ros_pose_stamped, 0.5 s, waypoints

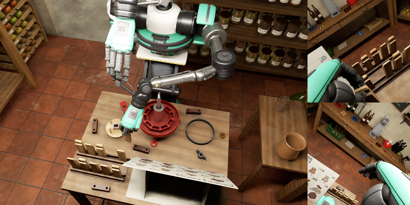R 560 -9 600, -1 0 -100, 100 0 -1, 96, tips 15 -12 123, 21 106 124, 4 106 125, -13 107 122, -28 104 102. L 568 -54 211, -2 -20 -98, -99 14 -1, 3, tips 15 -36 124, 24 -53 126, 6 -55 125, -10 -42 56, -22 -41 51. Base. Camera 1075 179 1146, -58 -12 -81, -21 98 0
right_pose: {position: {x: 0.5598, y: -0.0091, z: 0.5996}, orientation: {x: -0.706, y: -0.708, z: 0.003, w: 0.003}}
right_gripper: {position: 0.0960}
right_thumb: {thumb_x: 0.0150, thumb_y: -0.0120, thumb_z: 0.1231}
right_index: {index_x: 0.0211, index_y: 0.1056, index_z: 0.1242}
right_middle: {middle_x: 0.0040, middle_y: 0.1062, middle_z: 0.1253}
right_ring: {ring_x: -0.0125, ring_y: 0.1067, ring_z: 0.1216}
right_little: {little_x: -0.0281, little_y: 0.1044, little_z: 0.1022}
left_pose: {position: {x: 0.5677, y: -0.0537, z: 0.2109}, orientation: {x: 0.652, y: -0.751, z: 0.071, w: 0.075}}
left_gripper: {position: 0.0032}
left_thumb: {thumb_x: 0.0149, thumb_y: -0.0358, thumb_z: 0.1238}
left_index: {index_x: 0.0240, index_y: -0.0534, index_z: 0.1256}
left_middle: {middle_x: 0.0061, middle_y: -0.0547, middle_z: 0.1247}
left_ring: {ring_x: -0.0098, ring_y: -0.0423, ring_z: 0.0558}
left_little: {little_x: -0.0218, little_y: -0.0412, little_z: 0.0507}
base: {forward: 0.0000, left: 0.0000, turn_left: 0.000}

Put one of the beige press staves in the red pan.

right_pose: {position: {x: 0.5597, y: -0.0091, z: 0.5996}, orientation: {x: -0.706, y: -0.708, z: 0.003, w: 0.002}}
left_pose: {position: {x: 0.4551, y: 0.0935, z: 0.2428}, orientation: {x: 0.533, y: -0.840, z: 0.054, w: 0.088}}
left_gripper: {position: 0.0000}
left_thumb: {thumb_x: 0.0170, thumb_y: -0.0508, thumb_z: 0.1187}
left_index: {index_x: 0.0220, index_y: -0.0458, index_z: 0.1227}
left_middle: {middle_x: 0.0056, middle_y: -0.0495, middle_z: 0.1222}
left_ring: {ring_x: -0.0099, ring_y: -0.0426, ring_z: 0.0558}
left_little: {little_x: -0.0214, little_y: -0.0412, little_z: 0.0507}
base: {forward: 0.0002, left: -0.0001, turn_left: 0.000}
